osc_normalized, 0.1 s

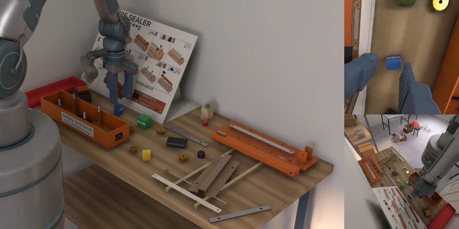R 527 232 59, 0 0 -100, -100 -3 0, 37. Base. Camera -418 -1144 895, 58 67 -47, 77 -64 4

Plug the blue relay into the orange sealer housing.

[0.001, -0.006, -0.001, -0.003, 0.000, 0.094, 0.17, 0.000, 0.000, 0.000]
